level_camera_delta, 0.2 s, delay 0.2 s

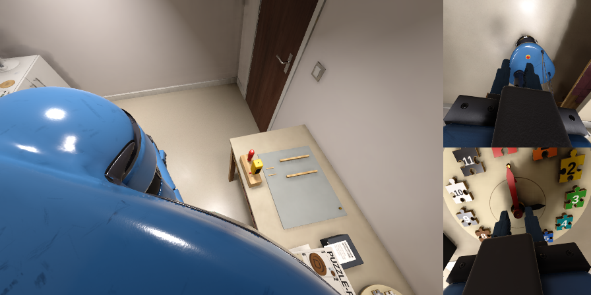R 690 873 -285, 0 100 0, 19 0 -98, 27. L -306 742 337, 0 100 0, 99 0 15, 26. Base. Camera 948, 0 85 52, 100 0 0

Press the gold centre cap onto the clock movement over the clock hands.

R497488550500500500500 L500500500 B500500500
